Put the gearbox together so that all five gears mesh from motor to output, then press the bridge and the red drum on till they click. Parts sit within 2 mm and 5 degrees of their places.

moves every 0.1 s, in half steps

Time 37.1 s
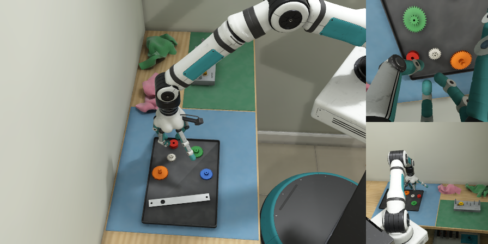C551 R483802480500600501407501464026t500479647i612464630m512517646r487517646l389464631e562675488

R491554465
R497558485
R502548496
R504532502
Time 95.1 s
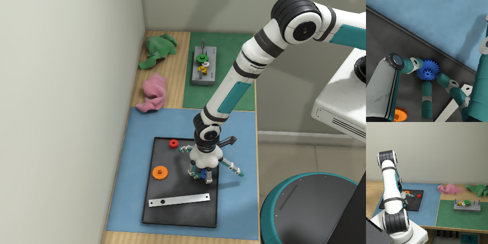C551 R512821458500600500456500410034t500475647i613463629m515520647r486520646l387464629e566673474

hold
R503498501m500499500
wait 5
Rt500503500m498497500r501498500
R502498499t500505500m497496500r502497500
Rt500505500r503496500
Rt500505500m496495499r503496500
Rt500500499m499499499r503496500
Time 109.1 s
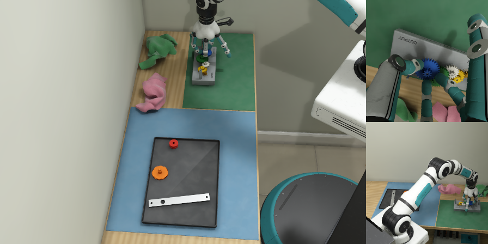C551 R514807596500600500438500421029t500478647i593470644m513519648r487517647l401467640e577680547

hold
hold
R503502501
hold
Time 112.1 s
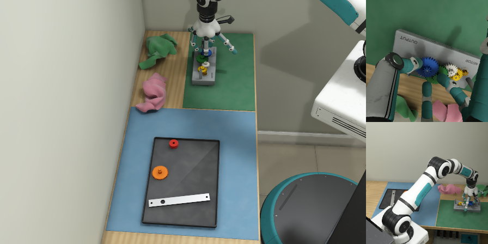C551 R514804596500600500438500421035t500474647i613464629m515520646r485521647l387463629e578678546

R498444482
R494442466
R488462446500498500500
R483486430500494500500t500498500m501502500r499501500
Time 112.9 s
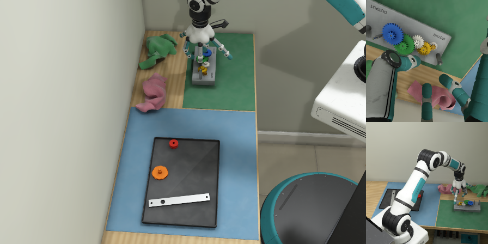C551 R507794573500600501443501418044t500470647i613464629m518525646r482524647l387463629e576667533

R481500424498492501500
R481502424498492501500
R482502426500492500500
R482500426500492500500
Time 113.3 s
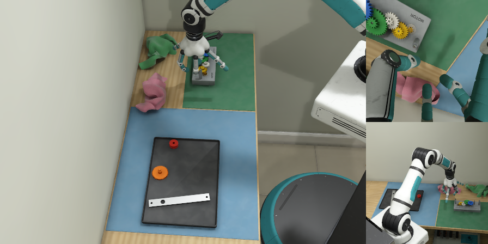C551 R502794556500600501448501414046t500469647i613464629m518525646r482525647l387463629e573665525

R481498424498492501500
R481498424498492501500
R479500425500492500500
R479502425500492500500
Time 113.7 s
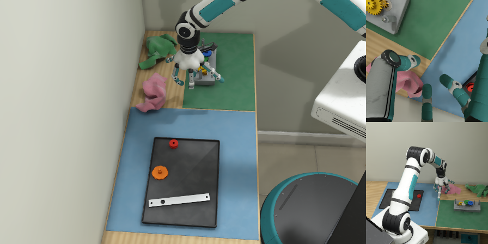C551 R497795540500600501454501411046t500469647i613464629m518525646r482525647l387463629e571664517

R480502427498492501500
R481500428498492501500
R482502428500492500500
R481502424500492500500
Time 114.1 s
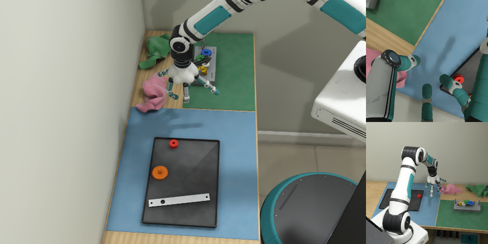C551 R492795524500600501459501409046t500469647i613464629m518525646r482525647l387463629e568666509

R480502422498492501500
R479502425498492501500
R479502425498492501500
R479502425500492500500
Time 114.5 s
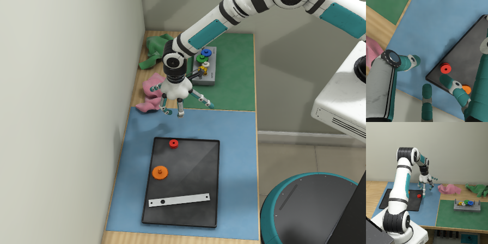C551 R487796507500600500465500406046t500469647i613464629m518525646r482525647l387463629e565668501

R480502427500492500500
R480502427498492501500
R480500427498492501500
R480500427500492500500
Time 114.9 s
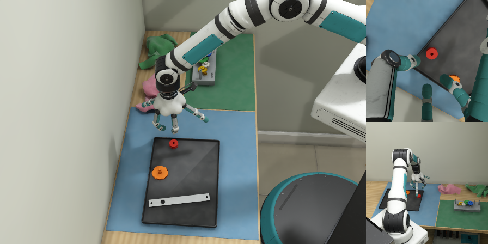C551 R482797493500600500470500405046t500469647i613464629m518525646r482525647l387463629e563672493

R480500427500492500500
R480502427498492501500
R480502427498492501500
R479502425500494500500
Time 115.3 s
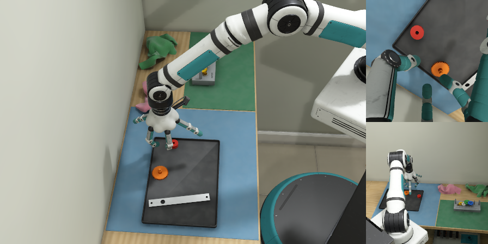C551 R477798477500600500476500403046t500469647i613464629m518525646r482525647l387463629e561678485

R480510427500494500500
R483522434498494501500
R489542454498496501500
R494558473
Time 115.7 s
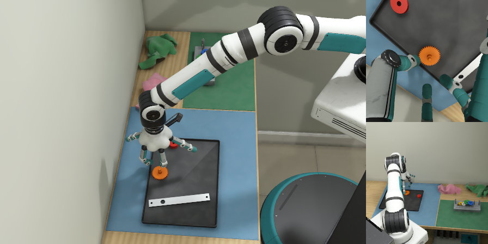C551 R472802462500600500480500402046t500469647i613464629m518525646r482525647l387463629e558688479

R500560488
R502548496
R504532499
R503518501
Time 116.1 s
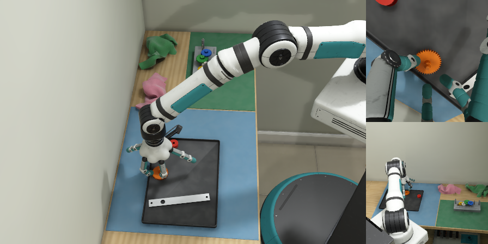C551 R472815459501600500480500402046t500469647i613464629m518525646r482525647l387463629e556697478

R503506501
hold
hold
hold
R503500501
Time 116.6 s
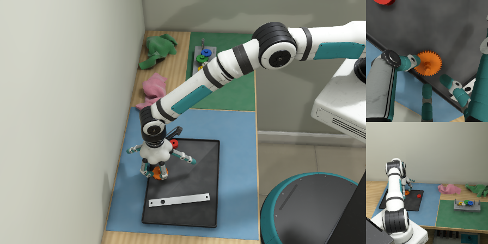C551 R472816459500600500480500402046t500469647i613464629m518525646r482525647l387463629e556698477

R506502501501498502500
R508504502
R506506501
R504508502
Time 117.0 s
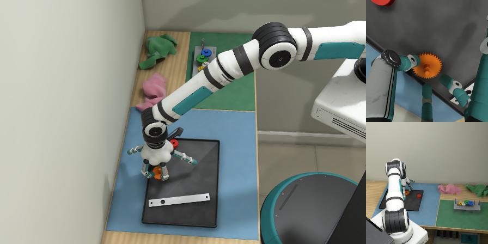C551 R472818460500600500481500402046t500469647i613464629m518525646r482525647l387463629e556698477

R504508502
R504504502
R503502501
R503502501
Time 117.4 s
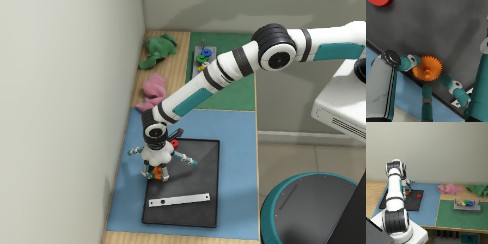C551 R472819460500600500481500402046t500469647i613464629m518525646r482525647l387463629e556699477

hold
R503500501
R503500501
hold
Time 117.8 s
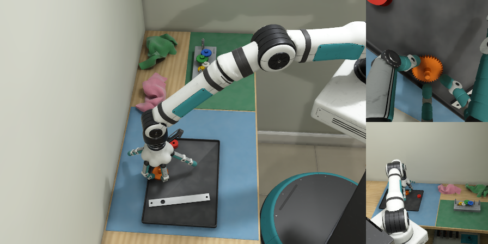C551 R472820460500600500481500402046t500469647i613464629m518525646r482525647l387463629e556699477

hold
R503500501
hold
hold
R503498501
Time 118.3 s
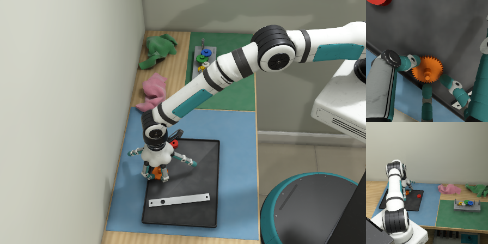C551 R472820460500600500481500402046t500469647i613464629m518525646r482525647l387463629e556700477

R504500499
hold
hold
R503498501
R503500501
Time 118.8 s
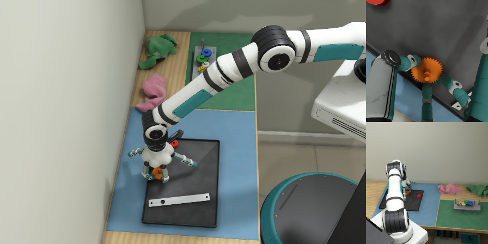C551 R473821460500600500481500402046t500469647i613464629m518525646r482525647l387463629e556700477

hold
hold
R503500501
hold
R503498501r499500500
Rt500499500
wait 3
Rm500500501
hold
Rt500504500m498497500r502497500
R506498501t500505500m497496500r503497500
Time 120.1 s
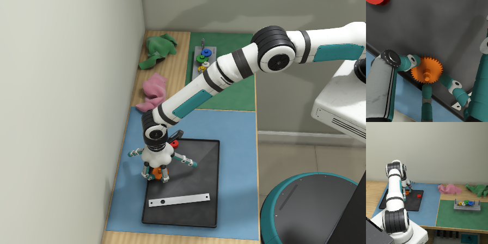C551 R473821460500600500481500402044t500470647i613464629m518524647r482524647l387463629e556700477

Rt500505500m497496500r503497500
Rt500505500m497495500r501499500
Rt500502499m499498499r501499499
R503500501t500505497i497501503m497496497r503496497l502501502
Rt500509495i494502505m495493495r505493496l506502505
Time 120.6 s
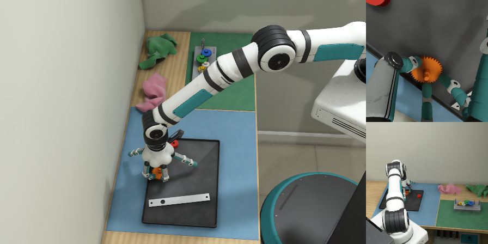C551 R473821460500600500481500402041t500472647i613464629m517523647r483523647l387464629e556700477

Rt500510495m494492495r506492496
Ri494502505m494492496l506502505
Ri494502505l506502505
Ri494502505l506502505
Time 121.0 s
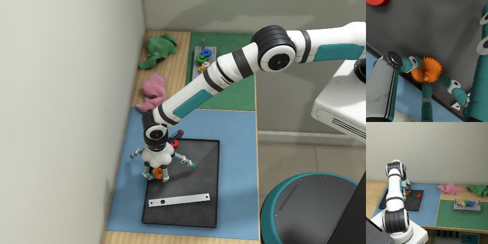C551 R473821460500600500481500402041t500472646i606466635m517523647r483523646l394466635e556700477

Ri494502504l506502504
Ri493502504l506502504
Ri493502504l506502504
Ri493502504l507502504
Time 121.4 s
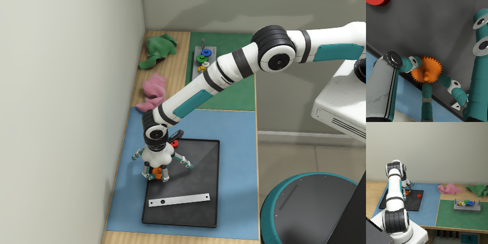C551 R473821460500600500481500402041t500472646i598469640m517523647r483523646l402468640e556700477

Ri493502504
Ri493502503
Ri495501502l504501502
hold
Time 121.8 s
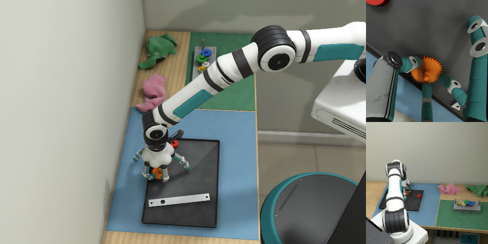C551 R473821460500600500481500402041t500472646i589471645m517523647r483523646l408470644e556700477

R503498501
hold
R501496502
R501494502
R503490501
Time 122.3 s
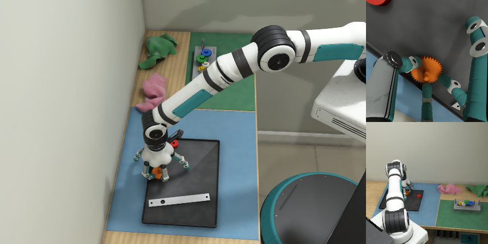C551 R473820460500600500481500402041t500472646i589471645m517523647r483523646l409470645e556700477

R502488499
R502488499
R504490499
R504490499
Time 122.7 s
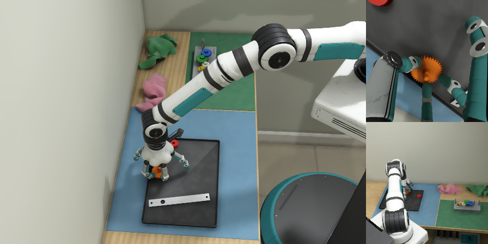C551 R473819460500600500481500402041t500472646i589471645m517523647r483523646l409470645e556699477

R503494501
Rl502501500
hold
R503496501
R503492501
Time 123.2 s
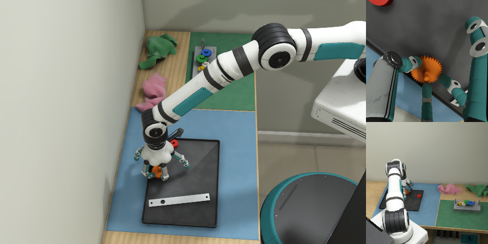C551 R473818460500600500481500402041t500472646i589471645m517523647r483523646l412471645e556698477

R503484501
R504472502
R505458504
R504442502
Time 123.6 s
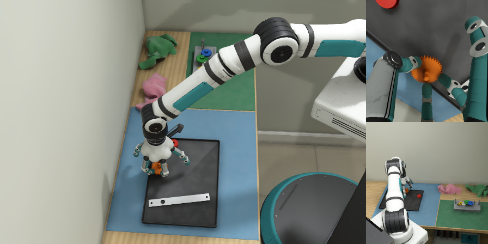C551 R473812460500600500481500402041t500472646i589471645m517523647r483523646l411471645e557694478

R504428499
R506422506500506500500
R508422519500512500500
R511430536500518500500
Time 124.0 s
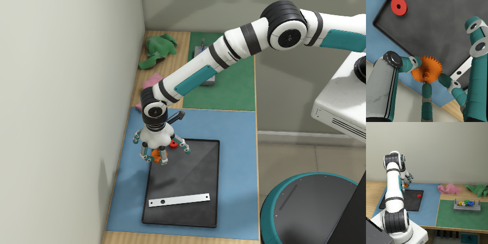C551 R474796462499600500475500403041t500472646i589471645m517523647r483523646l411471645e560682479

R516444549499522498500
R519466564499522498500
R518484574500522500500
R520494578500524500500
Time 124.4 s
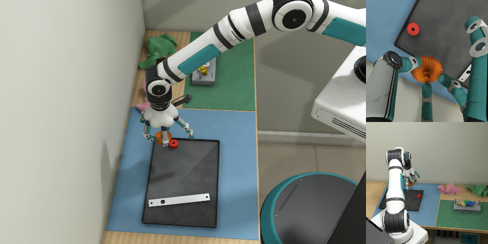C551 R477790477499600500459500409041t500472646i589471645m517523647r483523646l411471645e563673486

R522496577502524499500
R521496575502522499500
R518496574500522500500
R518496574500524500500
